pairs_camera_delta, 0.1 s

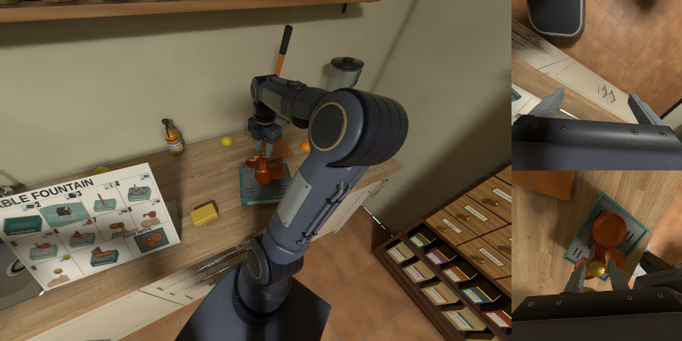R 28 -71 645, 0 67 74, 71 52 -47, 38. L -574 398 213, 0 67 74, -59 60 -54, 110. Base. Head -54 48. Camera 638, 0 -67 -74

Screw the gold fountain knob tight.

R: position x=-1 y=+0 z=+0 rotation rx=+0.0 ry=-17.0 rz=-18.8 | L: position x=+0 y=+0 z=+0 | base forward=+0 left=+0 turn_left=+0.0
